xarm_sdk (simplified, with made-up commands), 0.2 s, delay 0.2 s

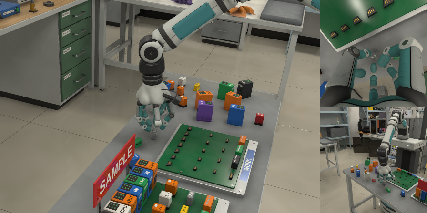R 637 241 32, -12 -2 -99, 98 18 -12, 29, tips 0 -23 147, 26 -8 109, 13 18 147, -13 18 147, -25 -8 108. Base. Camera 300 1332 685, 25 -85 -46, -94 -32 8
arm.set_servo_cartesian([636.9, 241.0, 32.5, -173.1, 0.1, 100.4])
arm.set_gripper_position(156)
arm.move_thumb(0.0, -22.6, 146.7)
arm.move_index(25.6, -8.5, 108.7)
arm.move_middle(13.1, 18.0, 146.9)
arm.move_ring(-13.3, 18.4, 146.7)
arm.move_little(-25.4, -8.4, 108.1)
base.move(0.0, 0.0, 0.0)

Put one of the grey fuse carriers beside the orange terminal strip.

arm.set_servo_cartesian([636.1, 241.4, 7.0, -173.3, -0.1, 100.9])
arm.set_gripper_position(155)
arm.move_thumb(0.0, -23.1, 146.5)
arm.move_index(25.7, -8.7, 108.9)
arm.move_middle(13.6, 18.5, 147.0)
arm.move_ring(-13.3, 18.2, 146.8)
arm.move_little(-25.5, -7.9, 108.7)
